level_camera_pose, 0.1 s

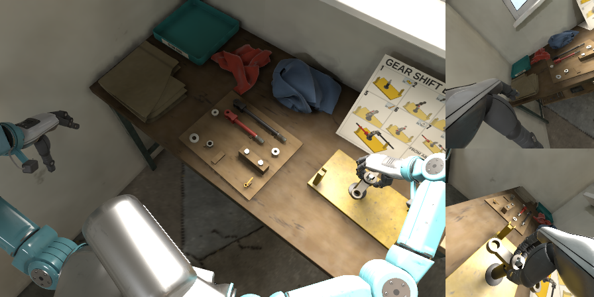R 368 885 340, 0 100 0, -71 0 70, 29, tips 15 23 124, 21 66 125, 4 68 125. L -422 669 357, 0 100 0, -25 0 -97, 96, tips 15 12 123, 21 -106 124, 4 -106 125. Base. Camera 1830, -5 89 45, 100 5 0
R592721335500600500429500570029t500500500i500500500m500500500 L395667339500600500475500403096t500500500i500500500m500500500 B500500500

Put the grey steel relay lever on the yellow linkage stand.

R592723335500600500429500570015t502525493i499484495m500491496
